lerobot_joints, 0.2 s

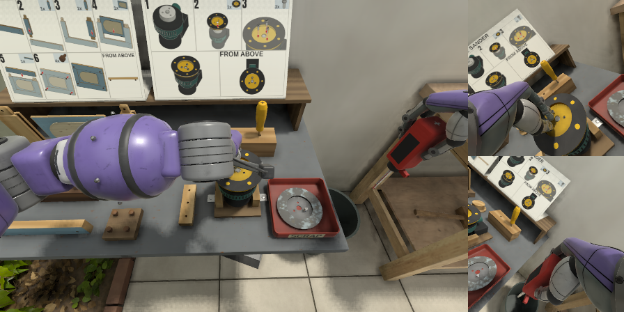R joints 97 95 -74 125 79 -57 22, 415 -348 268, 0 0 -100, 98 21 0, 35, tips 16 21 124, 22 71 125, 4 72 125, -12 62 121. L joints 83 30 -81 126 27 -95 80, 433 6 169, 7 -1 -100, -99 12 -7, 0, tips 14 -41 125, 24 -55 126, 6 -56 126, -10 -40 63. Torso joints 477. Base. Head 0 50. Camera 140 0 561, 64 0 -77, 0 -100 0
{"right_j1.pos": 97.4, "right_j2.pos": 94.5, "right_j3.pos": -74.3, "right_j4.pos": 125.0, "right_j5.pos": 79.1, "right_j6.pos": -57.1, "right_j7.pos": 22.3, "right_grip.pos": 37, "right_thumb_x.pos": 15.5, "right_thumb_y.pos": 21.0, "right_thumb_z.pos": 124.5, "right_index_x.pos": 21.6, "right_index_y.pos": 71.2, "right_index_z.pos": 125.1, "right_middle_x.pos": 4.4, "right_middle_y.pos": 71.6, "right_middle_z.pos": 125.3, "right_ring_x.pos": -12.0, "right_ring_y.pos": 62.0, "right_ring_z.pos": 120.7, "left_j1.pos": 82.9, "left_j2.pos": 29.7, "left_j3.pos": -81.0, "left_j4.pos": 126.4, "left_j5.pos": 26.7, "left_j6.pos": -94.6, "left_j7.pos": 80.5, "left_grip.pos": 0, "left_thumb_x.pos": 14.2, "left_thumb_y.pos": -40.5, "left_thumb_z.pos": 124.9, "left_index_x.pos": 23.9, "left_index_y.pos": -54.9, "left_index_z.pos": 125.9, "left_middle_x.pos": 6.3, "left_middle_y.pos": -55.7, "left_middle_z.pos": 125.9, "left_ring_x.pos": -9.7, "left_ring_y.pos": -40.5, "left_ring_z.pos": 62.9, "t1.pos": 476.5, "forward.pos": 0.0, "left.pos": 0.0, "turn_left.pos": 0.0, "pan.pos": 0.0, "tilt.pos": 50.4}

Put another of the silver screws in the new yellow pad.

{"right_j1.pos": 97.5, "right_j2.pos": 94.5, "right_j3.pos": -74.2, "right_j4.pos": 125.0, "right_j5.pos": 79.2, "right_j6.pos": -57.3, "right_j7.pos": 22.3, "right_grip.pos": 21, "right_thumb_x.pos": 19.8, "right_thumb_y.pos": 63.0, "right_thumb_z.pos": 107.5, "right_index_x.pos": 19.7, "right_index_y.pos": 45.2, "right_index_z.pos": 116.0, "right_middle_x.pos": 4.6, "right_middle_y.pos": 55.8, "right_middle_z.pos": 119.5, "right_ring_x.pos": -13.0, "right_ring_y.pos": 66.0, "right_ring_z.pos": 121.7, "left_j1.pos": 82.9, "left_j2.pos": 29.7, "left_j3.pos": -81.0, "left_j4.pos": 126.4, "left_j5.pos": 26.7, "left_j6.pos": -94.7, "left_j7.pos": 80.5, "left_grip.pos": 0, "left_thumb_x.pos": 14.9, "left_thumb_y.pos": -44.7, "left_thumb_z.pos": 123.4, "left_index_x.pos": 23.3, "left_index_y.pos": -52.6, "left_index_z.pos": 125.2, "left_middle_x.pos": 6.3, "left_middle_y.pos": -54.0, "left_middle_z.pos": 125.3, "left_ring_x.pos": -9.7, "left_ring_y.pos": -40.5, "left_ring_z.pos": 63.7, "t1.pos": 476.7, "forward.pos": 0.0, "left.pos": 0.0, "turn_left.pos": 0.0, "pan.pos": 0.0, "tilt.pos": 50.4}
